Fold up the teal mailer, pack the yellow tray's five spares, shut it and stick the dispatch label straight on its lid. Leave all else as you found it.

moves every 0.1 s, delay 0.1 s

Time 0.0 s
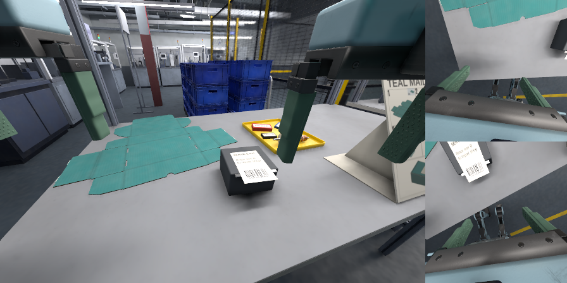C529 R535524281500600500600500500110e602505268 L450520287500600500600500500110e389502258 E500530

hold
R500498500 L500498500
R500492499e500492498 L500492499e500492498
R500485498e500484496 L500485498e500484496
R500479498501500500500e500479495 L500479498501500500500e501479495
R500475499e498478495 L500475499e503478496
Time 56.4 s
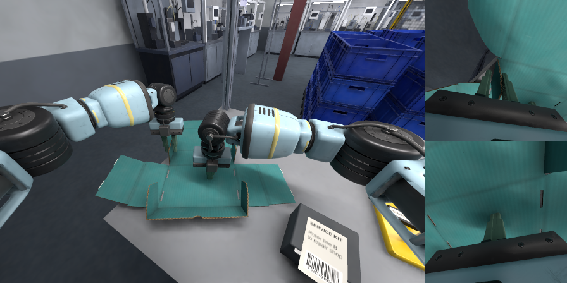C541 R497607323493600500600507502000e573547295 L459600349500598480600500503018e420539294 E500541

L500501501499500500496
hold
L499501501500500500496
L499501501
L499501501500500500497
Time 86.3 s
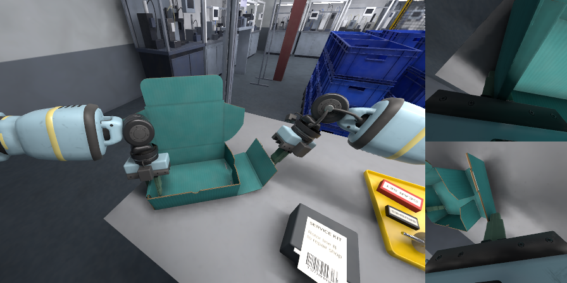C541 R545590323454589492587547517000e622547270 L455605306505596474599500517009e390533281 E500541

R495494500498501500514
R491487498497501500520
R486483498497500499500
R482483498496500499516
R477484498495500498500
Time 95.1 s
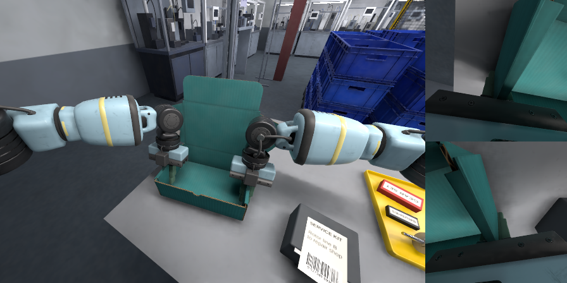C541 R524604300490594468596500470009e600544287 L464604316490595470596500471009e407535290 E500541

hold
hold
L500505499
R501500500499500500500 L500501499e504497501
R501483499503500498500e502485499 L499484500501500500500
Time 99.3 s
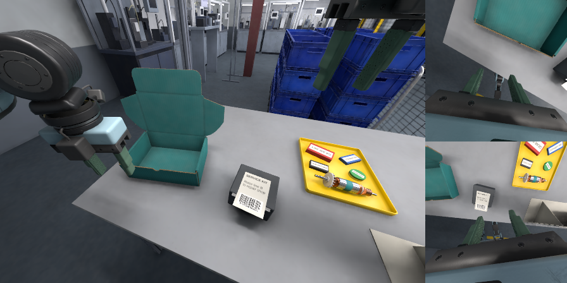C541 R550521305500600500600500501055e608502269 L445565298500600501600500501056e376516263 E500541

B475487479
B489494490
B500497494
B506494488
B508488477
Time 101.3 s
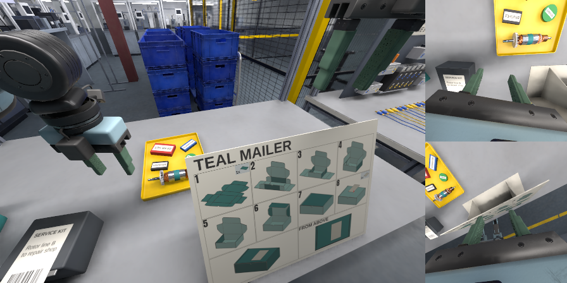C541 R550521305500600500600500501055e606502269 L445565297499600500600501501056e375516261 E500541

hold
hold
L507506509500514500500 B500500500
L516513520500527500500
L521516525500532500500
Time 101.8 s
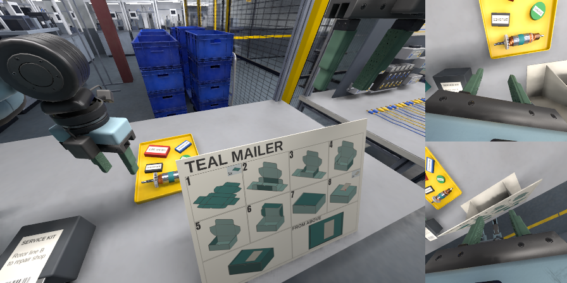C541 R550521305500600500600500501055e608502268 L449568302500600500598500481056e380517267 E500541

L520516524500533500500e520506521
L519515523500532500500
L519515523501532500500
L519518522501533499500
L517521519500533499503e518512516
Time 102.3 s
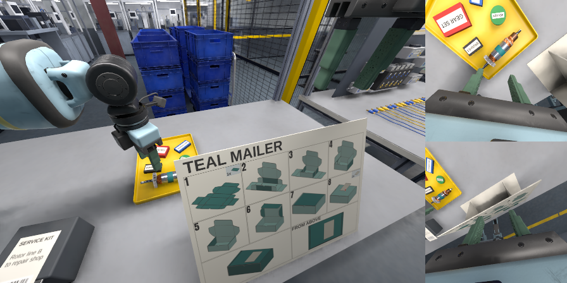C541 R551521305500600500600500500055e608502268 L459575313500600500573500432056e389520276 E500541

L513524514500532500500e513512512
L508525509501530500495e507514508
L503517504501519500500e503509504
hold
L500500500
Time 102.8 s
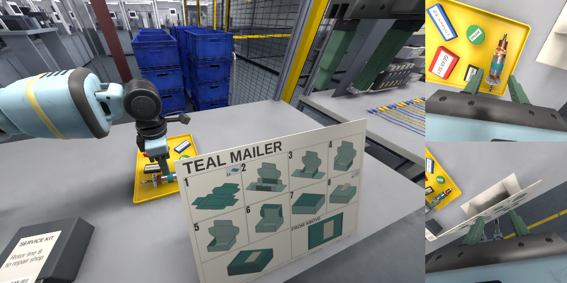C541 R550521305500600500600500501055e608502268 L464586319500600500534500406053e395527282 E500541

hold
hold
hold
L501514500500501500500
L502529500500502500500
L503535501
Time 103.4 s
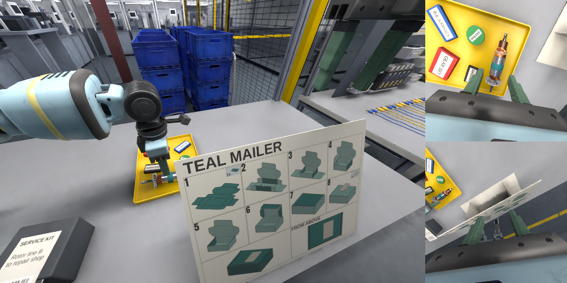C541 R551521305500600500600500500055e608502268 L464589319500600501533501406053e395529283 E500541

L502532501500501500500
L502525500
L502517499e503504502
L501511500e501503501
L499506500e499503500
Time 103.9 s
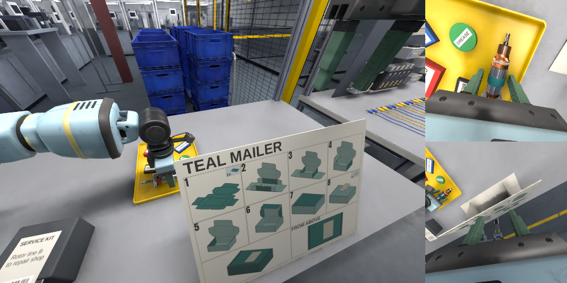C541 R550521306500600500600500501055e608502268 L465604319500600500532500405053e397536284 E500541

L499503500e500500500
Le500500500
hold
hold
hold
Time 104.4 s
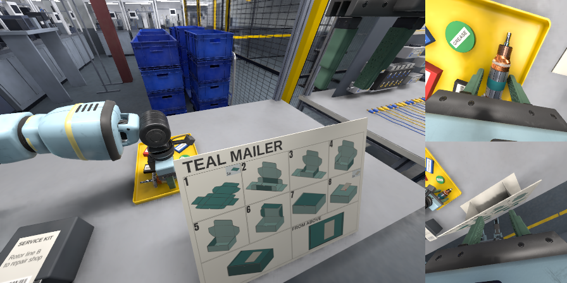C541 R551520305500600500600500500055e608502268 L465605318500600500532500405053e397536284 E500541

L500500500500500500471
hold
hold
hold
hold
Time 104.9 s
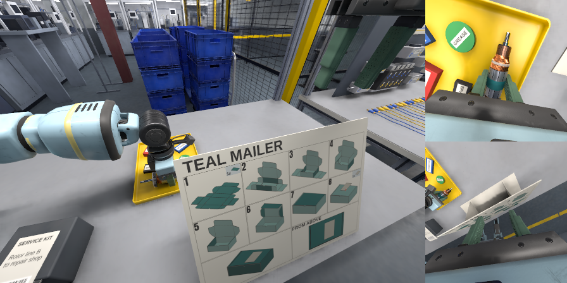C541 R550520305500600500600500501055e608502268 L465605318500600500532500405035e397536284 E500541

hold
L500499500
L500493500
L500486500
L500474500
L501465499e498483497
L500460499e499479496
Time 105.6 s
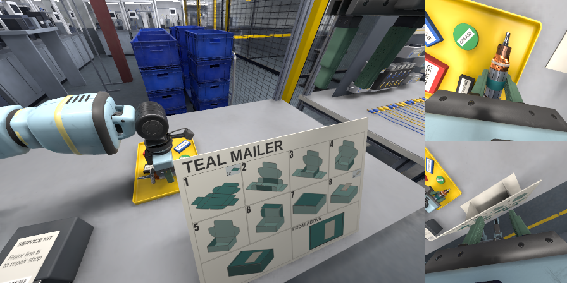C541 R551520305500600500600500501055e608502268 L465597318500600501532500405035e396534284 E500541

L499463499e499481496
L499477499e501488498
L500491500
hold
hold
L488484493500499500500
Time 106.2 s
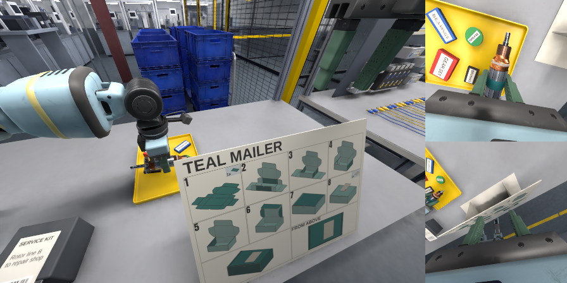C541 R551521305500600500600500500055e608502268 L464586318500600500532500405035e396527282 E500541

L474472486500498500500
L464477479500497500500
L459491474500497500500
L457499472e462503466
L456500472499498500500e462505462
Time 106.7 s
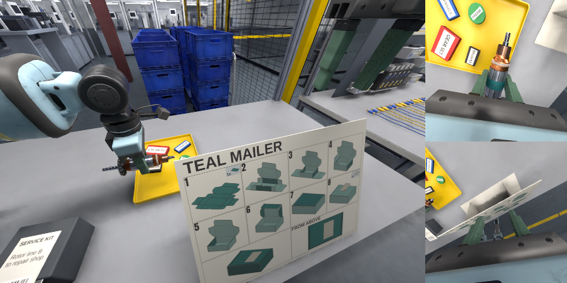C541 R551521305500600500600500501055e608502268 L448578308501600501536501407035e378526268 E500541

L455498472499497500500e464508459
L455497472e467508456
L455498472500498501500
L454499473500498501500
L452500472499498500500
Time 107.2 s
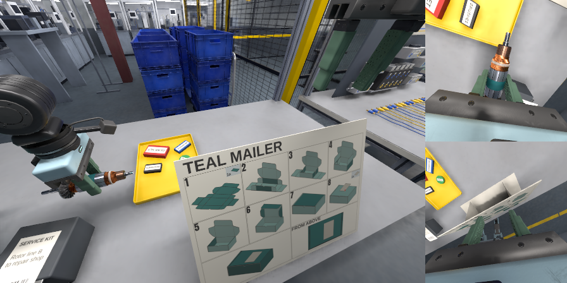C541 R551521305500600500600500501055e608502268 L426578295501600501539501408035e364530249 E500541

L452499471499498500500
L453499471500497500500
L454499472
L454498473500498501500
L454497473499498501500
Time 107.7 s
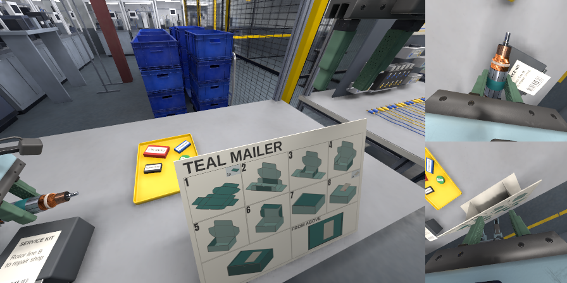C541 R551521305500600500600500500055e608502268 L398578278501600501543500410035e353542214 E500541

L454498472499498501500
L454499471500497500500
L455500472500497500500e507507455
Re500498500 L455501473e509495457
Re499499500 L455501473500498501500e511487459
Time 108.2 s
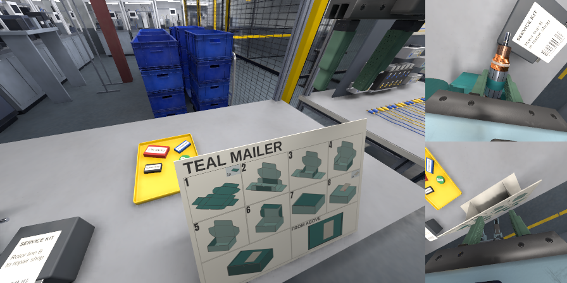C541 R550522306500600500600500501055e608502268 L374579264501600501547500412035e356548190 E500541

L455499473500497501500e512483464
L454498474e512478470
L454498476e511478477
L457499476e510488480
L461501476e508497485
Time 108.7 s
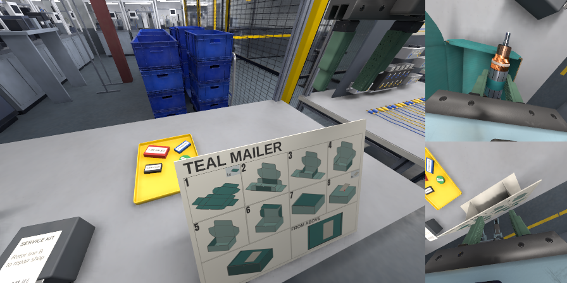C541 R551521305500600500600500501055e608502268 L351579251501600501549500413035e361539176 E500541

L469507480e506501488
L479515487e504502492
L489526494e502504496
L496536498e501505498
L499541501e500505500
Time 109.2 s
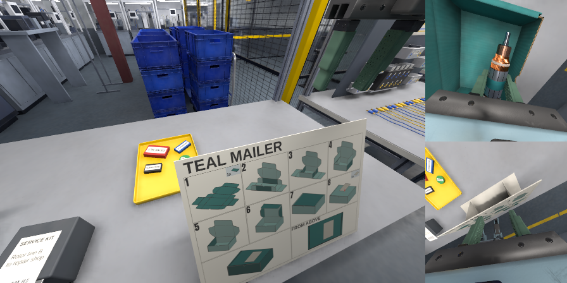C541 R551521305500600500600500501055e608502268 L337586242501600501549500413035e364539170 E500541

L501542501e499505502
L502532501e499504502
L502520500
L501508499
L501501500
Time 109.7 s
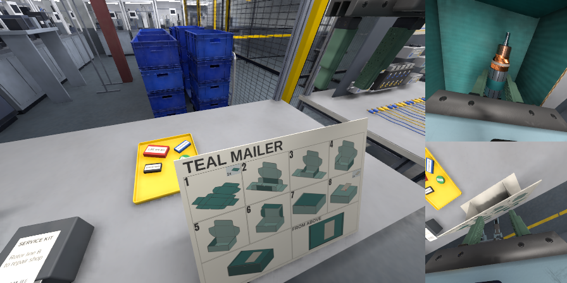C541 R551521305500600500600500500055e608502268 L337605242501600501549500413035e364541170 E500541

L500500500
hold
L500501500500500500514
L500501500500500500513
hold
hold
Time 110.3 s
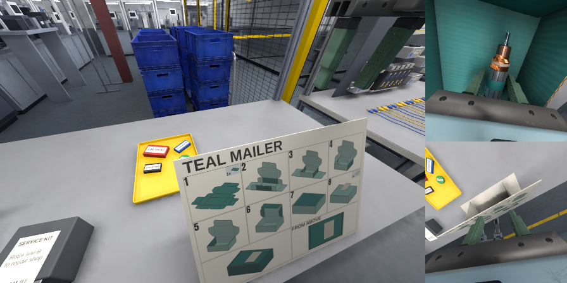C541 R550521305500600500600500501055e608502268 L337605242500600501549500413048e364541170 E500541

L500496500
L500477499
L500457499e502496496
L501448500e500496500
L505450503e498495504
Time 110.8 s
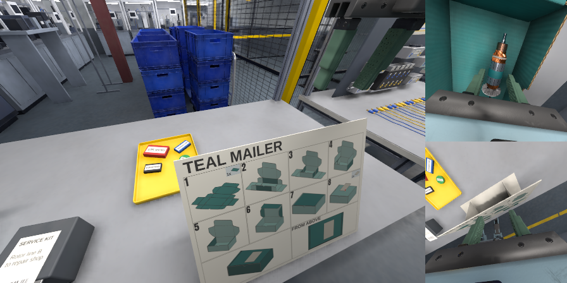C541 R550521305500600500600500501055e608502268 L337593242500600501549501413048e364540170 E500541

L520464511499502500500e496496508
L537480521499505500500e494497511
L547491527500506500500e492499516
L550495529500506499500e490499520
L550497529500506499500e488501527
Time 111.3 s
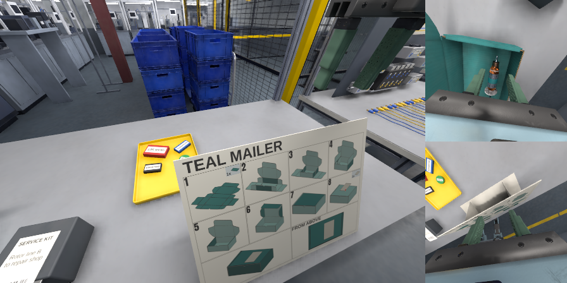C541 R551521305500600500600500500055e608502268 L353579251500600501543501410048e362538174 E500541

L548498528500506500500e487503531
L548498528500506500500
L548498530500506499500
L546499532500506499500
L542499533500506499500
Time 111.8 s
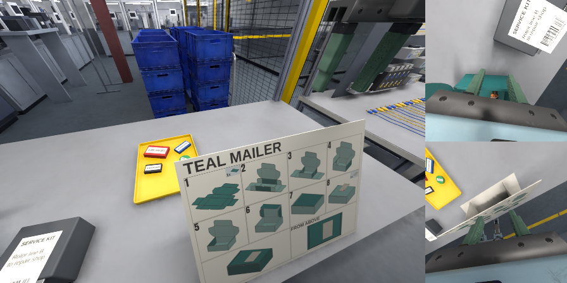C541 R551522306500600500600500500055e608502268 L380579267500600500533500406048e355539193 E500541

L539500535500506499500
L537500537500506500500
L537501539500506500500
L536501541500506500500
L534500543500506500500
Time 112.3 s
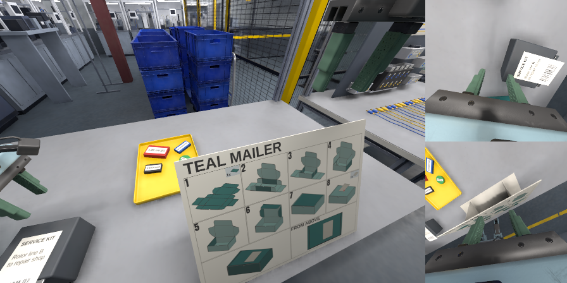C541 R550522306500600500600500500055e608502268 L403579289500600500521500402048e356543231 E500541

L532499545501506500500
L530500544501506499500
L529501544501506500500e524502547
L527502546500506500500e527499545
L525501548500505500500e530499542
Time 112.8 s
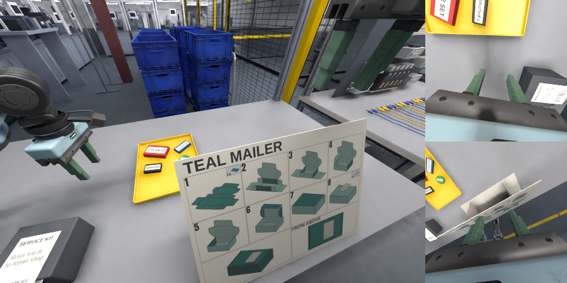C541 R551521305500600500600500500055e608501268 L418578311500600500511500401048e365544254 E500541

L525500548501505500500e532499538
L526501546501506500500e534497536
L528503545501506500500
L528504545501506500500
L527505545501506500500
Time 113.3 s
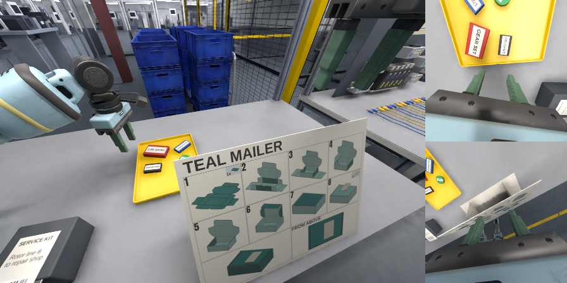C541 R551521305500600500600500500055e608502268 L434579339501600499499499400048e389543280 E500541

L524508543501506500525
L516514530501505500500
L507518514501504500500
L501513504
hold
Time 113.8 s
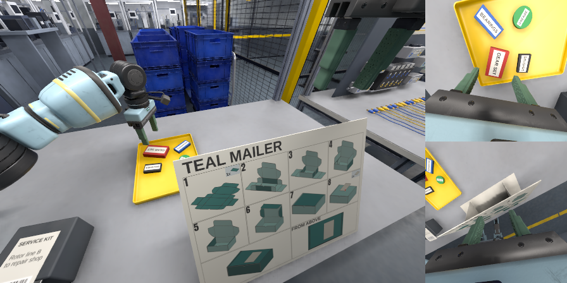C541 R550521305500600500600500501055e608502268 L442585352501600499491499400073e402544287 E500541

hold
hold
L501515501
L501529501
L501535500
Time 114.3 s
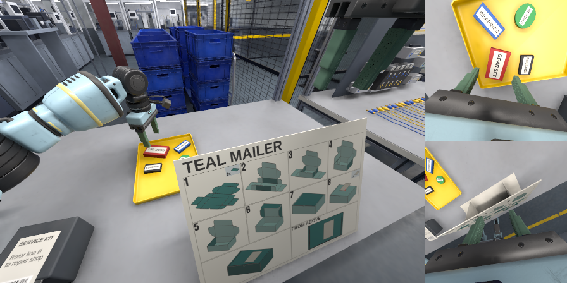C541 R550521305500600500600500501055e608502268 L442590352501600500491500400073e402546287 E500541

L500532500e499512499
L501526500
L501518501
L501511501
L500506500
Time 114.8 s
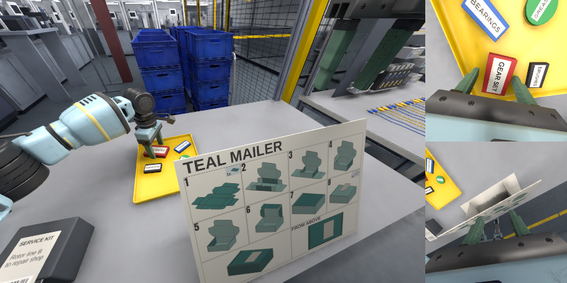C541 R550521305500600500600500500055e608502268 L443604352501600500491500400073e402553287 E500541

L500503499
hold
hold
L500500501500500500471
hold
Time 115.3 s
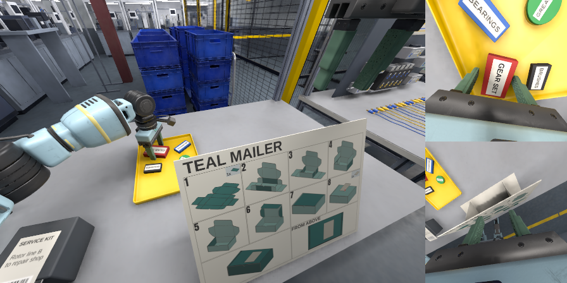C541 R551521305500600500600500500055e608502268 L443605352501600500491500400073e402554287 E500541

L500500500
hold
L500498500
L500493499
L500486499
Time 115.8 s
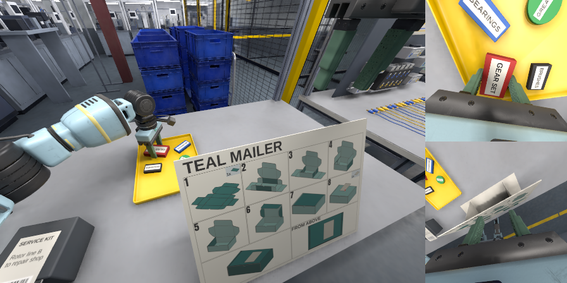C541 R551521305500600500600500500055e608502268 L443604352501600500491500400054e402553287 E500541

L500476499
L501468499
L501462499
L500463500
L499476501
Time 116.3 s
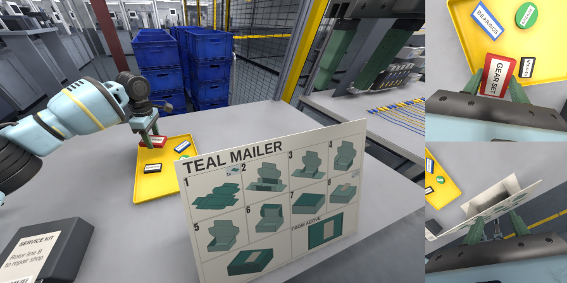C541 R551521305500600500600500500055e608502268 L443589352501600500491500400054e402548287 E500541

hold
L500500500
hold
L499497498500498500500
L494486492500489500500e491492496
L487475485500478500500e482487491
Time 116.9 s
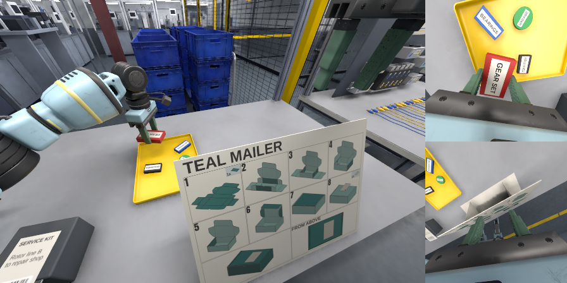C541 R551521305500600500600500500055e608502268 L442585352501600500492500400054e402545287 E500541

L478480474500473500500
L470493465500472500500
L466500460499472500500
L466501458499472500500
L466501458499473500500
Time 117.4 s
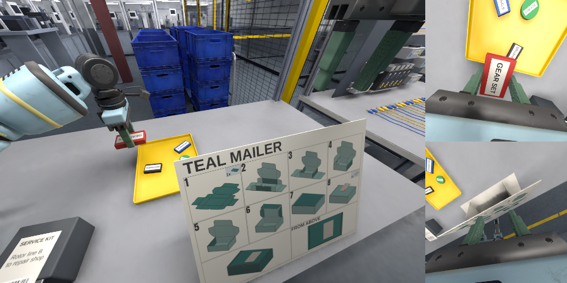C541 R551521305500600500600500501055e608502268 L430578337500600501539501408054e385544277 E500541

L465501458499473500500
L465499457499472499500e465498457
L466498456499472500500e467496453
L468498457499472500500
L468499458499472500500
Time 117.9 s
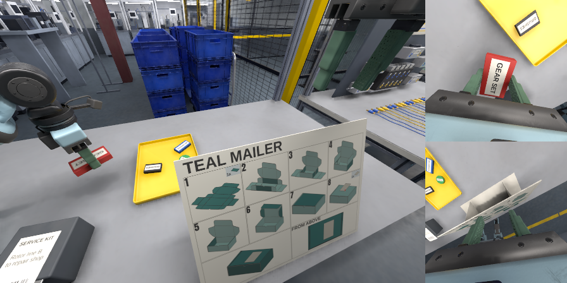C541 R551521305500600500600500501055e608502268 L411578314500600501580500440054e365544255 E500541

L466500459499472500500
L464500460500472500500
L461501463500472500500
L459501465499473500500
L458501467499473500500
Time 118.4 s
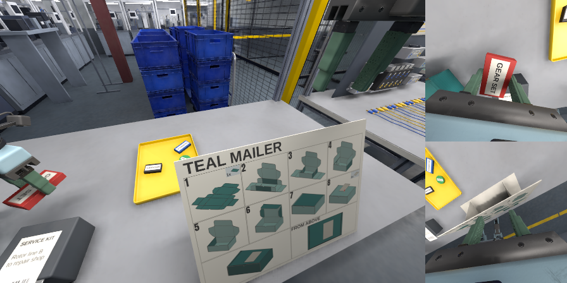C541 R551521306500600500600500501055e608502268 L392578292500600501599500489054e355542227 E500541

L457501470500472500500e497496451
L455500474500472500500
L454499476500474500500
L452500477500481500500
L452502477500488500500
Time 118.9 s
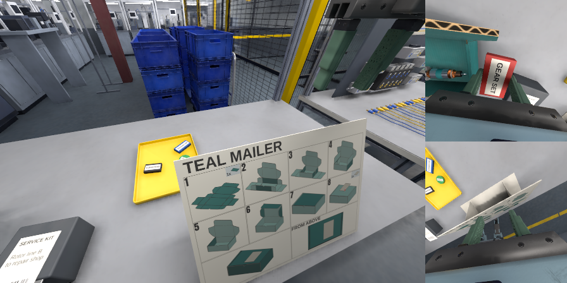C541 R551521305500600500600500500055e608502268 L368578276500600500592500540054e354539202 E500541

L453502478e505498476
L457503481e504500482
L467507486500500501500e503500488
L478514491e502500492
L489527496e501502496
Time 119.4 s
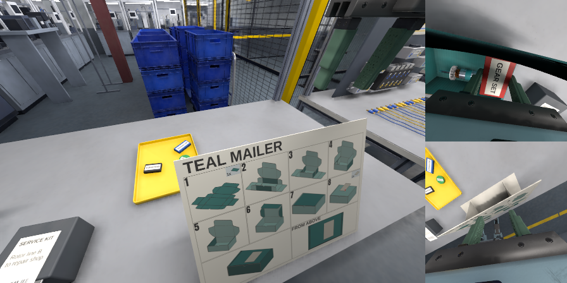C541 R550521305500600500600500501055e608502268 L344580266500600501587499549054e356537190 E500541

L496537499
L500543500
L502542500
L502533500
L501521500
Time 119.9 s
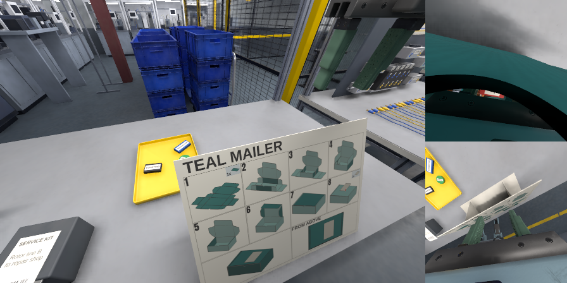C541 R551521305500600500600500500055e608502268 L342602264500600500587500549054e356538189 E500541

L501509500
hold
hold
hold
L500500500500500500514
L500500500500500500513
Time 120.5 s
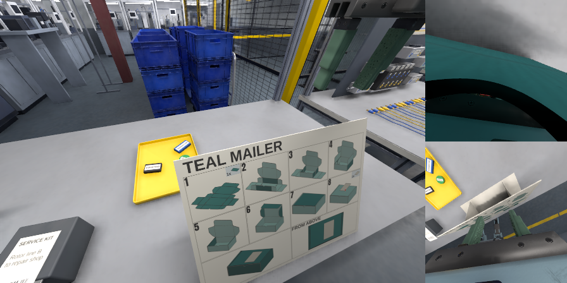C541 R551521305500600500600500500055e608502268 L342605265500600501587500549054e356537189 E500541

hold
hold
L500488500
L501466500e501501496
L502451499e501501496
